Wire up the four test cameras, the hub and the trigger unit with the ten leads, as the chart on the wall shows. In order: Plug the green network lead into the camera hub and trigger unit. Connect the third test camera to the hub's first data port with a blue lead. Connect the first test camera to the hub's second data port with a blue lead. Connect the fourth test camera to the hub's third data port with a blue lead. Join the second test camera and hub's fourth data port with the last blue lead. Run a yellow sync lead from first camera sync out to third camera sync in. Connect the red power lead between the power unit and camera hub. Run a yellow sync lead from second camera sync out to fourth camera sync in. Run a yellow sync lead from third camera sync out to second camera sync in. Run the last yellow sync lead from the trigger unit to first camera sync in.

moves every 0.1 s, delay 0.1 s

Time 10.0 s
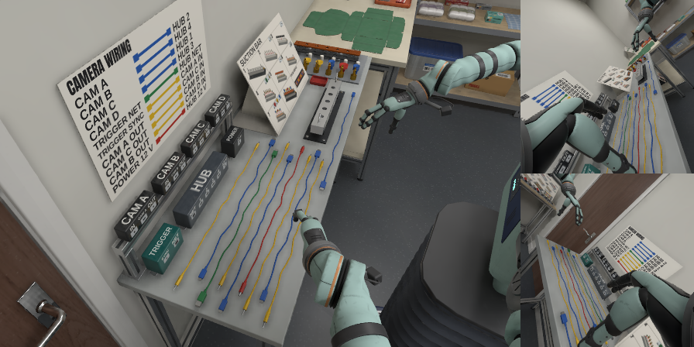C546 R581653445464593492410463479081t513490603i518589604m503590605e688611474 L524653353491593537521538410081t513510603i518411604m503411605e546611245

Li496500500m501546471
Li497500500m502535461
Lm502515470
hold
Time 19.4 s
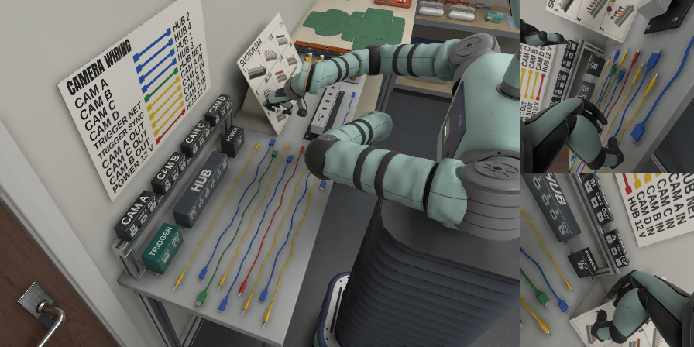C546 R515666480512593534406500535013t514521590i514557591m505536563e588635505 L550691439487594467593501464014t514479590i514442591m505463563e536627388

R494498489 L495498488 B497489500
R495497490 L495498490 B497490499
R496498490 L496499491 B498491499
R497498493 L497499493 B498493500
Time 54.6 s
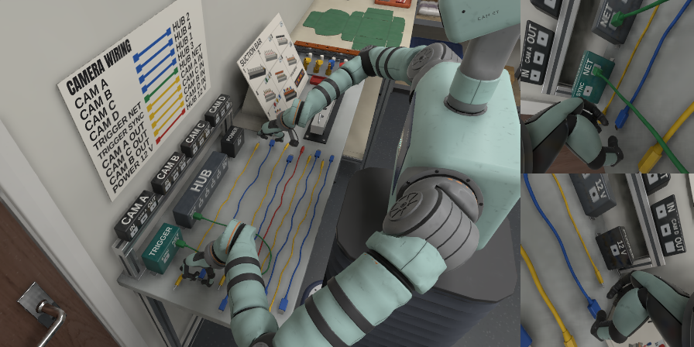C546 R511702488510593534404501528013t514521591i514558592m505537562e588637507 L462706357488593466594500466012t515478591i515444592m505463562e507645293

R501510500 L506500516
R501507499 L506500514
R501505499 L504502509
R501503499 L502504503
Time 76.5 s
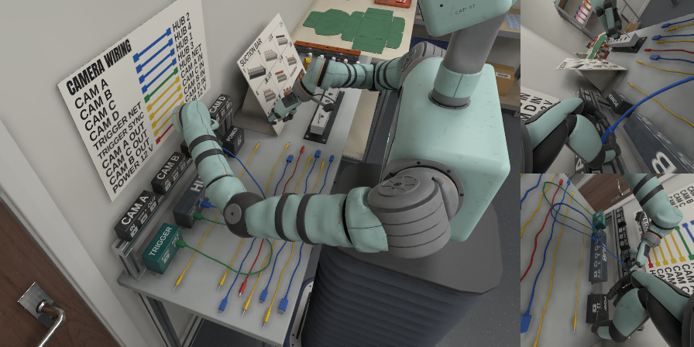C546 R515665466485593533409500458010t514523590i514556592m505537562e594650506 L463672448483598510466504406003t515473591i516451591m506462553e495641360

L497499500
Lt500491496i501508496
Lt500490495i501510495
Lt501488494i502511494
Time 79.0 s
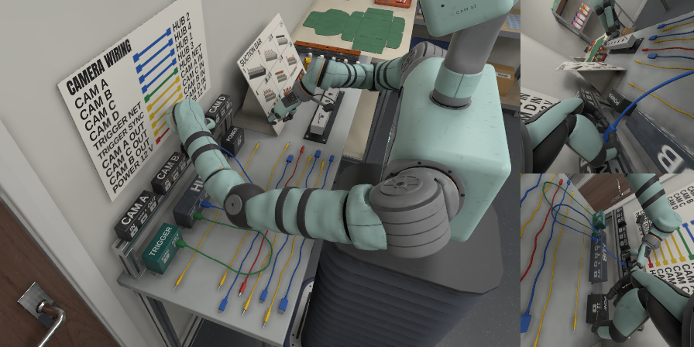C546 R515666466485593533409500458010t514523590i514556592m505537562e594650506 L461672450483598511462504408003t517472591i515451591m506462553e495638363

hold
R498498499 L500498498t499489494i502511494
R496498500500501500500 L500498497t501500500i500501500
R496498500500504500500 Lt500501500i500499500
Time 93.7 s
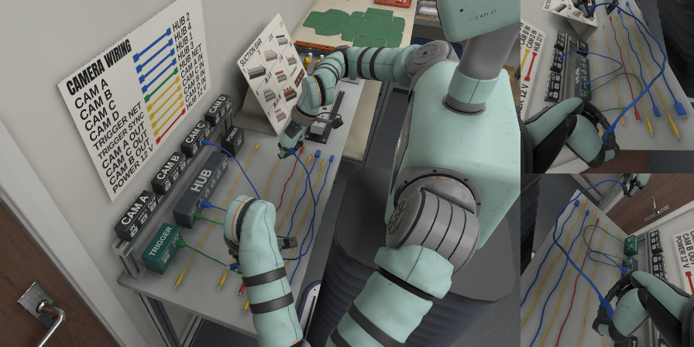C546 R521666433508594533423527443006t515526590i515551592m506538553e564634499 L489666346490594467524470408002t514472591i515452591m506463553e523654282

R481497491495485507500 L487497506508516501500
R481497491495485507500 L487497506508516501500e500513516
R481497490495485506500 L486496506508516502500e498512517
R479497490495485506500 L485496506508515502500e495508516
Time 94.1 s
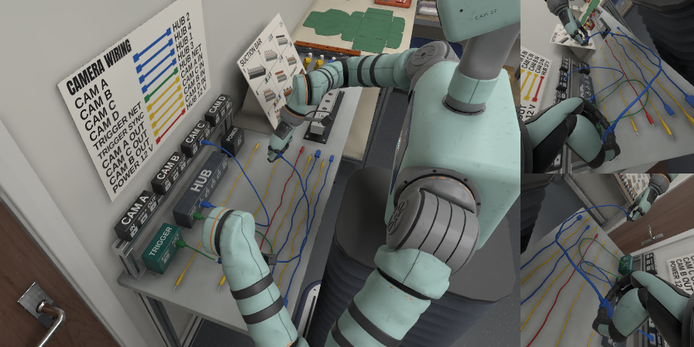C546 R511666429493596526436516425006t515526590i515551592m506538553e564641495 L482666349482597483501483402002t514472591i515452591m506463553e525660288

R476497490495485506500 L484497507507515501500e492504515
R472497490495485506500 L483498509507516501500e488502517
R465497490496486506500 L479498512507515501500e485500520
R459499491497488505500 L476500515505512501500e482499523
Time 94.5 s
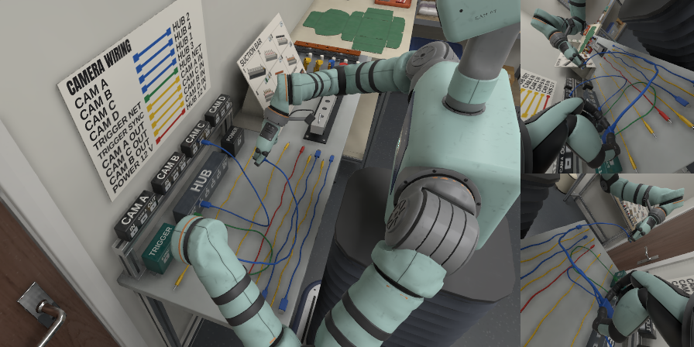C546 R501665425482597517452507412006t515526590i515551592m506538553e561645490 L476665352479598497480493402002t514472591i515452591m506463553e521662295

R453500493498491503500 L475501518503508501500e481497526
R454507495499495502500 L475502522501504501500e481497528
R462521497500498501500 L473503524500502501500e481495532
R474535499500499501500 L473503524500501501500e482494533
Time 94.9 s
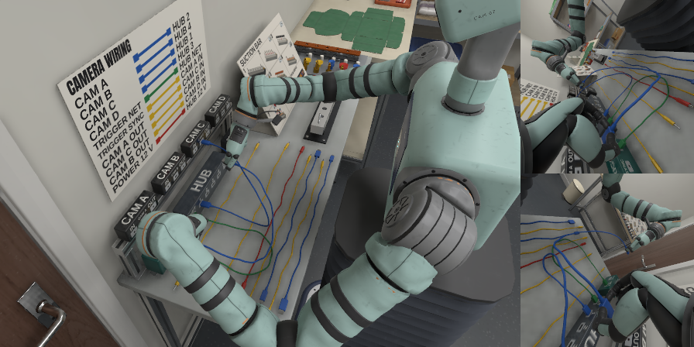C546 R479666421475596509468501405006t515526590i515551592m506538553e551645481 L463666361479598508464500407002t514472591i515451592m506463553e513661306

R488545500 L476502523e485493531
R497547501 L478503520499500501500e487493529
R501541501 L477504518
R501532501 L477505515
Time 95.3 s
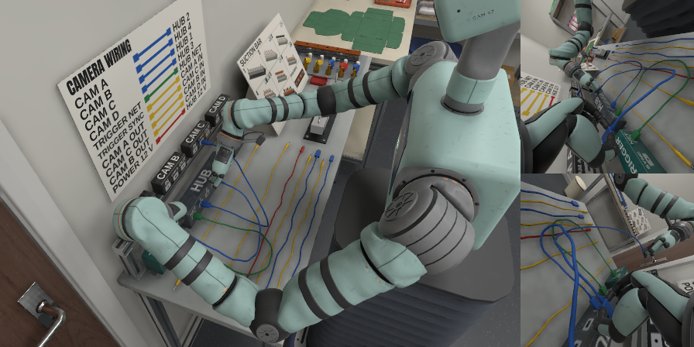C546 R471685420474596509469500405006t515526590i515551592m506538553e551652472 L451669371480598508462500407002t514472591i515452592m506463553e506658319

R499523501 L477506511
R499513501 L482505507
R500504500t500511495i502489494 L492501503
Rt499506497i501494496 L499498500
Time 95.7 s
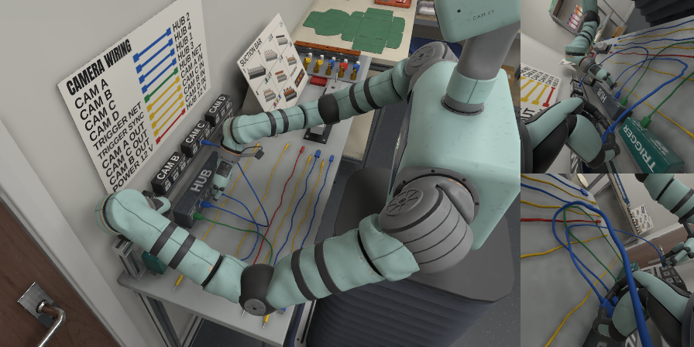C546 R470696421474596509468500405006t515526590i515551592m506538553e553655469 L441672377480598508462500408002t514472591i515452591m506463553e501653328

L502498499500500501500t502488494i502510494
Lt502493496i501506496m500499500
Li501506497
R501499500
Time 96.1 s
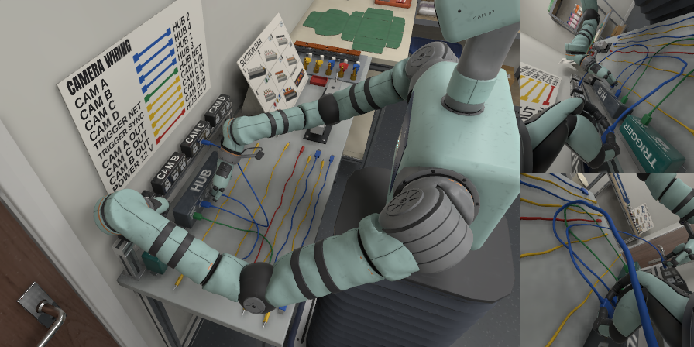C546 R470697421474596509468500405006t514526590i515551591m506538553e553656469 L441672377479597508462499408002t514472591i515452591m506462553e501653328

R501501500 L499498501
R500505501 L496498502
R499506501 L496498502
R500503501
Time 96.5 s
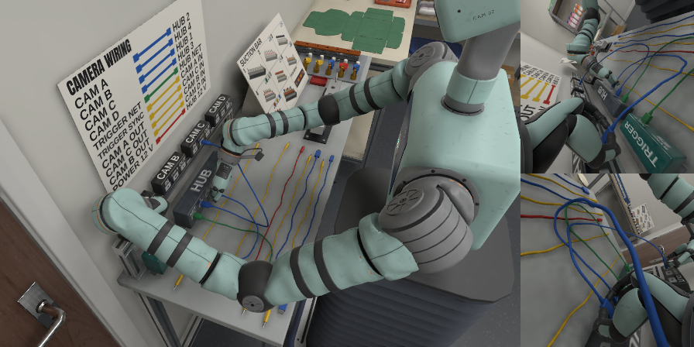C546 R470698421474596509468500405006t514526590i515551591m506538553e553656469 L439672377479597508462499407003t515472591i515452591m506462553e501652329

L501498501
hold
hold
hold
R500499500499500499500 L500498501501499501500
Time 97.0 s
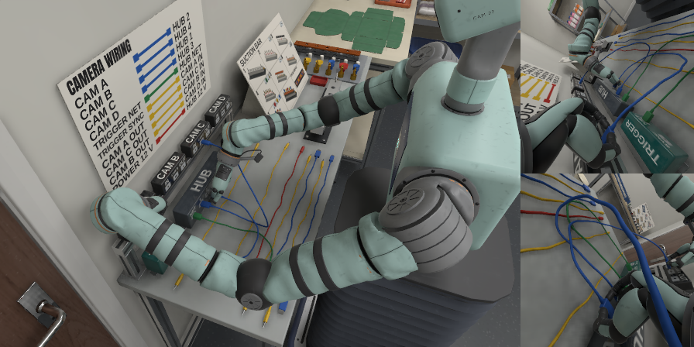C546 R470699421474596509468500405006t514526590i515551591m506538553e553656468 L439672377479597508462499407003t515472591i515451591m506462553e500652329

R499499500498501498500 L499498501502498502500
R499498500498501497500 L500498501502498503500
R500498499498500497500 L500498501502499503500
hold
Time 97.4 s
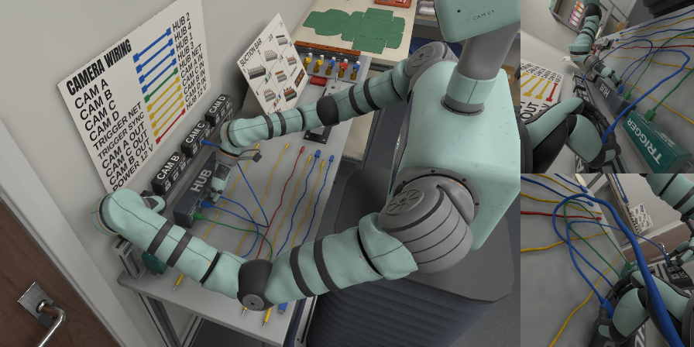C546 R469699421477597507468499405006t514526590i515551591m506538553e552655468 L438672378476597509464500407003t515472591i515451591m506462553e501653329

hold
hold
hold
hold
R502498501 L502498501
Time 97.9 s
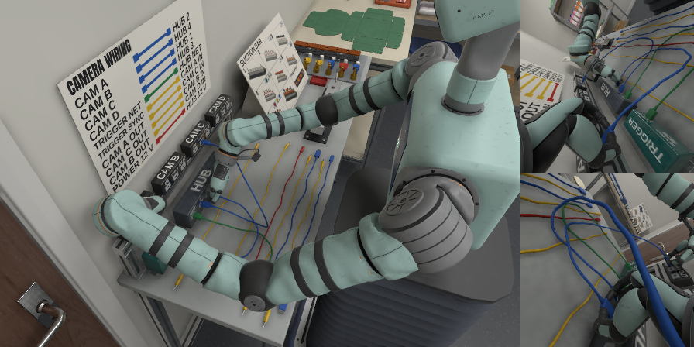C546 R469699421478597506468499405006t514526590i515551591m506538553e551655467 L438672378475596510464501407003t515472591i515451592m506462553e502653329

hold
L502498500
hold
hold
R500498500499500500500 L501498500500501500500t500493497
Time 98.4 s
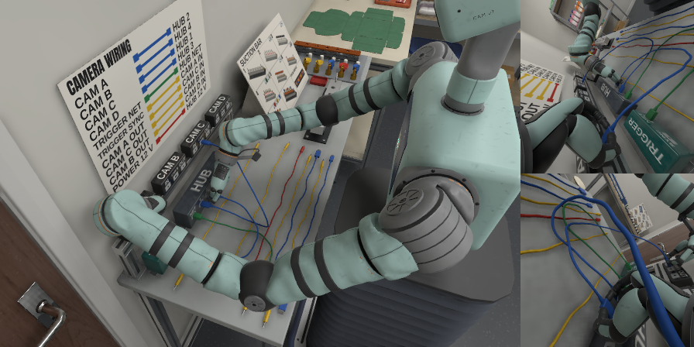C546 R469699421478597506468499405006t514526590i515551591m506538553e552655467 L438672378475596510464501407003t515472591i515451592m506462553e502653329

R499498500498501500500 L501498500500502501500
R499498500 L500498501
R499498501500500500500 L499498501
R499498501 L499498501
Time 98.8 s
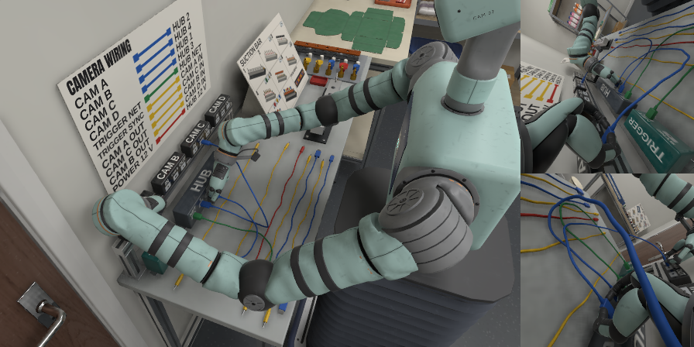C546 R468699421478598505467497406006t514526590i515551591m506538553e551655467 L437672378474596511463501407004t515472591i515451592m506462553e501653330

R499499501 L498498501
R499499501t500507497i501492496 Lt500491496i502508495
Rt501509497i502491496 Lt500490495i502510494
Rt501510496i502490495 Lt500488494i502511493
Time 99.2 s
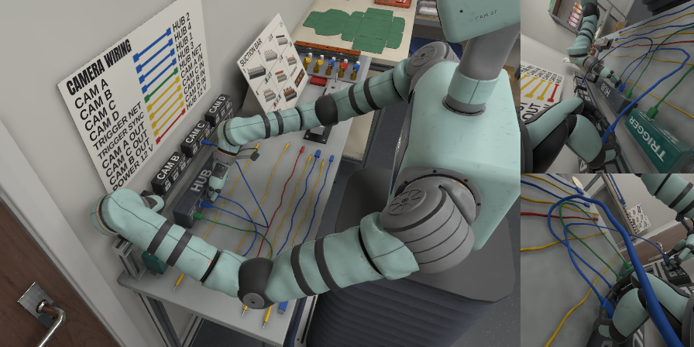C546 R468699421478598505467497406006t514526590i515551591m506538553e551655467 L437672378474596511463500407003t515472591i516451592m506462553e501652330

Rt501512495i502488494 Lt501487493i502512492
Rt501515492i503485491 Lt501483491i503515490
R500499501500497500500t502519490i504482488 Lt502480488i503518487
R500499502500494500500t502520489 L501498502500501500500
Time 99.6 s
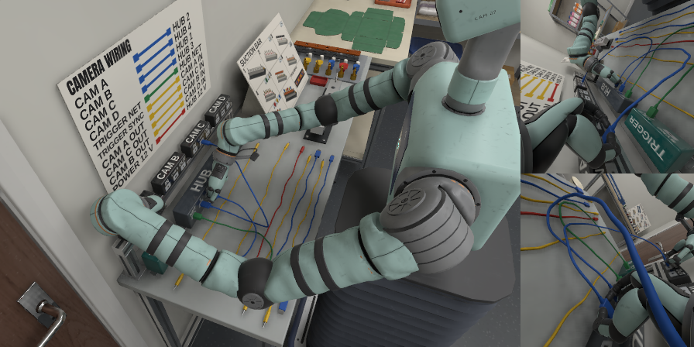C546 R468699421478598505468497405006t515526590i515551591m506538553e551655466 L437672378474596511463500407003t515472591i516451591m506462553e501652330

R498500502500493500500t502521489i504481488 L500498502500503500500
R496499502500494500500i504481487 L499498501500506500500i504519486
R495499503 L497499501500506500500
R493499504 L495500502500504500500
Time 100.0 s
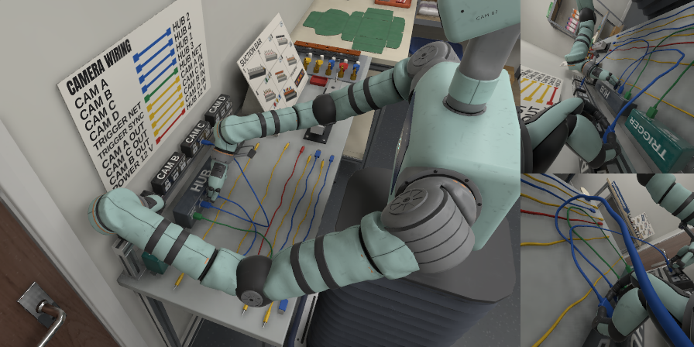C546 R467699421478598503476497403006t517526591i515551592m506538553e549653465 L437672378475596512457501410003t515472591i516451591m506462553e500651331

R492499504 L493499503500502500500
R492500504 L492499504
hold
R495500503
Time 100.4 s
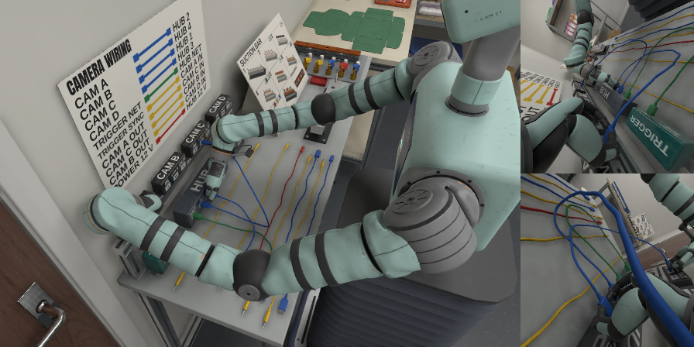C546 R466699422478597503477497403005t518526591i515551592m506538553e547652464 L435672379475596513455501411003t517472591i516451591m506462553e498648332

hold
hold
Rt498520488 L497499502
hold
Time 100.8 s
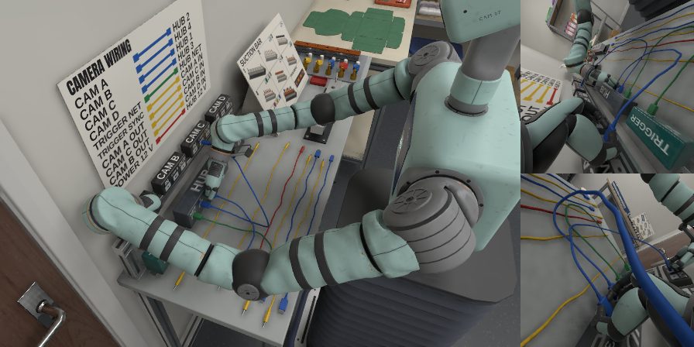C546 R465699422478597503477497403005t518526591i515551592m506538553e547651464 L435672379475596513455501411003t518472591i515451591m506462553e498648332

hold
hold
hold
hold
R498500502500502499500 L499499501500498499500
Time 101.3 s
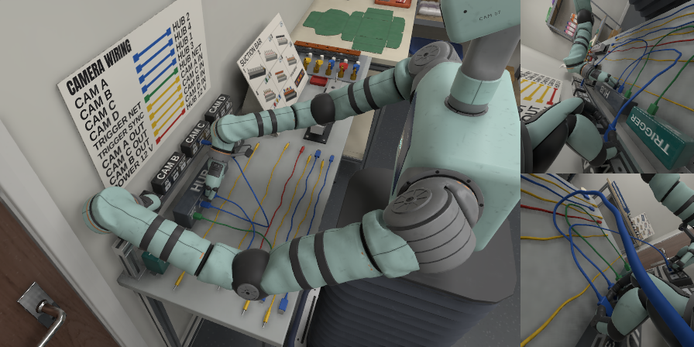C546 R465699422478597503477497403005t518526591i515551592m506538553e547651464 L435672379475596513455501411002t518471591i515452591m506462553e498648332

R500499501500504499500 L501499501500496499500t498480488
R501499500500505500500 L502499500500495500500
R502499500500506500500 L503499500500495500500
L503499500500496500500
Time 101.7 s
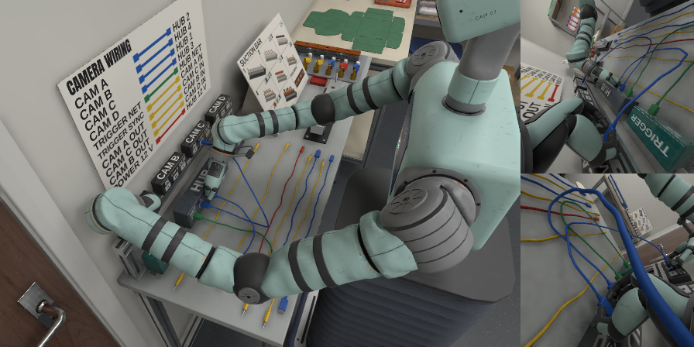C546 R465699422478598504471497404006t517526591i515551592m506538553e548652465 L435672379475596512461501408002t516471591i515451592m506462553e499650331

R502499500 Le502502504
Rt498520487 Lt500482489i504518487
Rt498519489i504482488 Lt499485491i503515489
Rt498513493i502487492 Lt499488493i503513492
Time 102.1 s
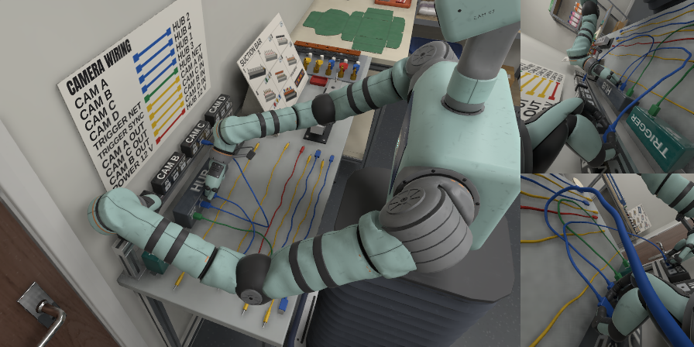C546 R466699422479598505469498405006t516526591i515551592m506538553e549653465 L435672379475596511463501407003t515472591i515451592m506462553e500651332

R502498501t500504498i501495498 L501498500t500495498i501505498
R502498502t501499500i498500500 L501497499t501500500i500499500
Rt501499500i495502500 Lt501501500
Rt501498500i498502500 Lt500502500i499498500
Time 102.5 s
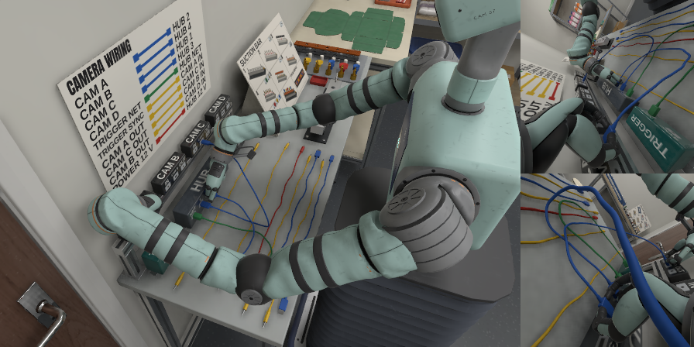C546 R466699422479598504469497405007t516525591i516552592m506538553e549653466 L435672379475596511463501407004t515472591i515450592m506462553e500651331

R506497499t500497500i499502499 L506497498t500503500i500498500
R511494497500501501500i499502499 L512495496
R513484496502502503500t500498500i499502499 L517488495499500499500t500502500i500497499
R512474496504504504500i500502500m500499503 L520482494498498497500m500501502
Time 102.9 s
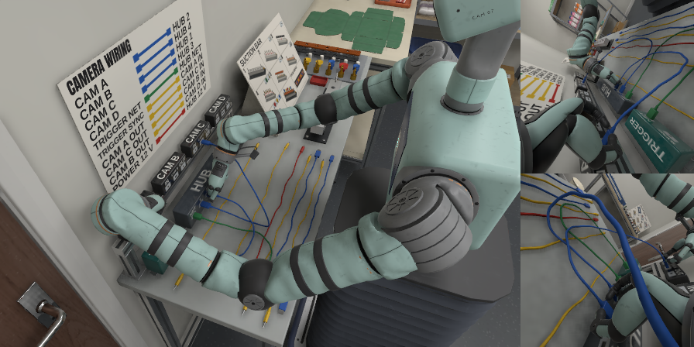C546 R468697421478597505468498405011t516522591i515554592m506538553e551654467 L438670378475596511463501407008t516475591i515448592m506462553e501653330

R510465497503509503500t499500500m500500505 L523481493498493497500t499501499m500501506
R509459497502513502500i500501500m500500505 L525483493499488498500m500502506
R508457497502515501500t498501500m500500505 L525489495500485500500m500501506
R508457499501517501500m500499504 L523495496500484501500i500499500m500500504e517517492
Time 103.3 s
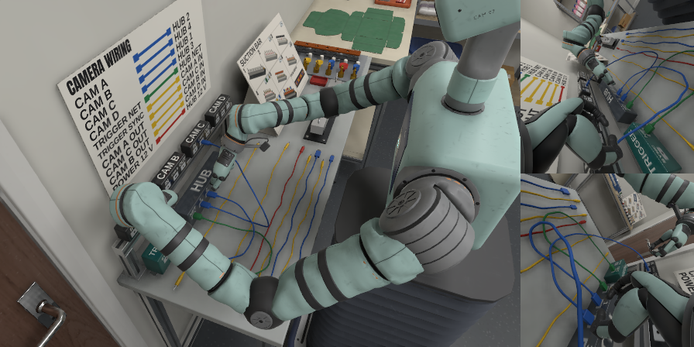C546 R472684420475596513456500410012t516522591i515556592m506537557e553652474 L447664375476597506473499404009t515476590i515445592m506463558e504656323

R510461503501518501500m500499504 L521498497500484501500
R515469508501518500500e499494506 L521499498500483501500t500501500m500500502
R521478515501517500500e507500510 L521499498499483501500
R526487522501517500500 L520499498499483502500
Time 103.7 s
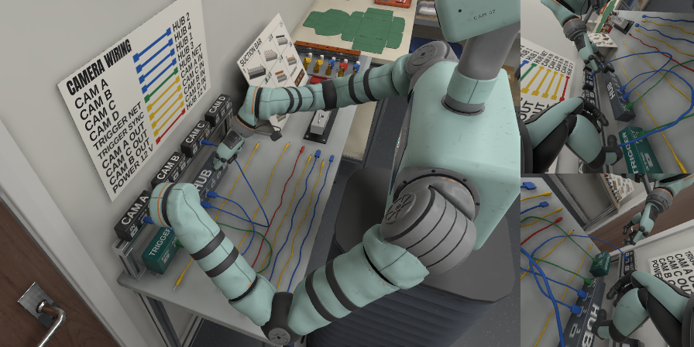C546 R478667423478595522431501427011t514523591i515556591m505536562e552648477 L457663373473596498502499400010t515476590i515445592m506464562e512664319

R529494527501518500500 L520500498500484502500
R532498530501518500500 L520500498500484502500t500501500i500499500
R533499531501518500500 L520499497499483501500e515510501
R533500532501518500500 L520500497499483501500e514510503
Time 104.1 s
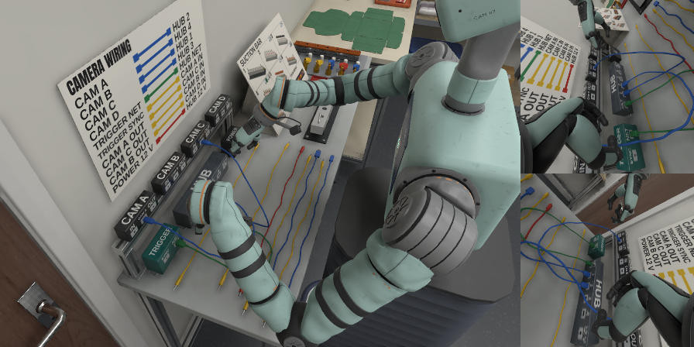C546 R491664435484595528414501448011t514523591i515556591m505536562e560650485 L465663371471595490528499404011t515477590i515444592m506464562e520669316

R533500532502518500500 L519500497499484502500e513509503
R533500532502518500500 L519500497499484502500t499501500i499499500
R532499531501518500500 L519499497499483502500
R532499531501517499500 L519499497499483502500t500501500
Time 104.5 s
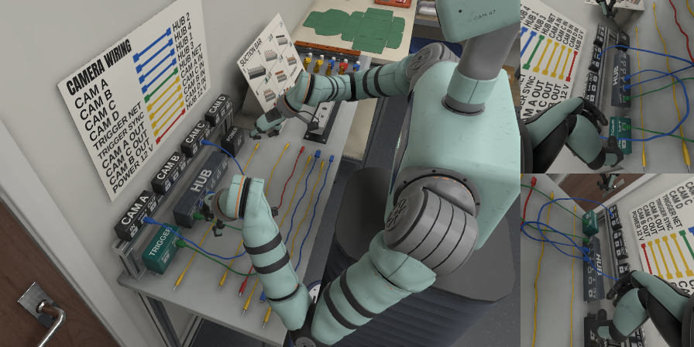C546 R505664449490594533404499473011t514523591i515556591m505536562e572651493 L474664369472594482551499414012t514478590i514443592m506464562e526673317

R530500530502517499500 L519500497499483501500i500499500
R526500527502516500500e524499509 L517500498499484501500
R520500520501511499500e519500506 L515499498500486501500
R514500511501507499500 L513499497500490501500e510505508
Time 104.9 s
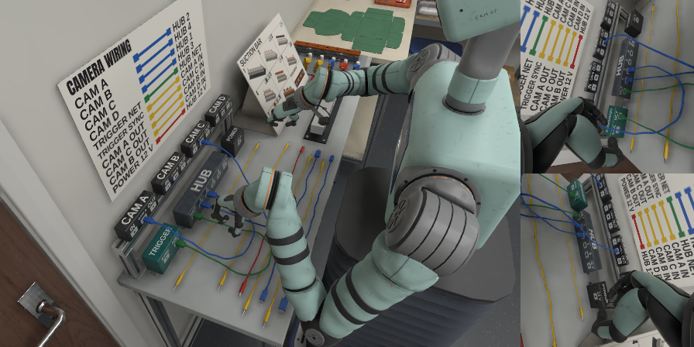C546 R517664461498594535400499497011t514523591i515556591m505536562e584650499 L482664368476594475571500430013t514479590i514442592m506464562e533677322

R508500505 L508499498499495501500e504502502
Le500500501
hold
hold
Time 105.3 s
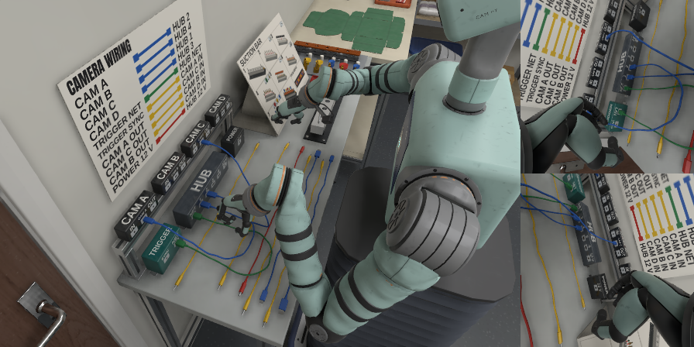C546 R520664464500593536400499501011t514523591i515556591m505536562e588650500 L484664368476593473576500435013t514479590i514442592m506464562e535678324

L501499499
hold
R501499498
hold
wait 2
